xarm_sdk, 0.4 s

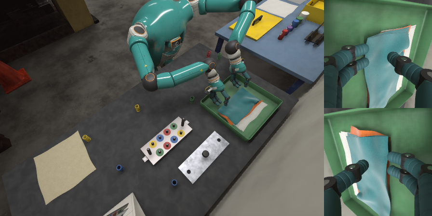R 651 -91 55, 62 1 -78, -78 -1 -62, 27, tips 0 -22 146, 12 21 147, -12 21 146. L 647 98 57, 62 1 -79, 79 1 62, 26, tips 0 22 145, 12 -21 146, -12 -21 147. Base. Camera 807 -615 777, -42 30 -86, 64 76 -5
right.set_servo_cartesian([650.7, -91.1, 55.4, -141.7, 0.1, -88.9])
right.set_gripper_position(180)
right.move_thumb(0.0, -22.5, 145.8)
right.move_index(11.5, 21.4, 146.5)
right.move_middle(-11.5, 21.4, 146.4)
left.set_servo_cartesian([647.4, 98.4, 57.4, 141.9, -0.3, 91.0])
left.set_gripper_position(177)
left.move_thumb(0.0, 22.5, 145.3)
left.move_index(11.5, -21.0, 146.4)
left.move_middle(-11.5, -20.9, 146.9)
base.move(0.0, 0.0, 0.0)

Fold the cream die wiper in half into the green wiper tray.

right.set_servo_cartesian([625.9, -89.6, 100.1, -145.6, 0.0, -89.4])
right.set_gripper_position(211)
right.move_thumb(0.0, -25.6, 145.8)
right.move_index(11.5, 24.5, 146.5)
right.move_middle(-11.5, 24.6, 146.4)
left.set_servo_cartesian([622.7, 97.4, 101.3, 145.3, -0.4, 90.5])
left.set_gripper_position(215)
left.move_thumb(0.0, 25.8, 145.3)
left.move_index(11.5, -24.3, 146.4)
left.move_middle(-11.5, -24.2, 146.9)
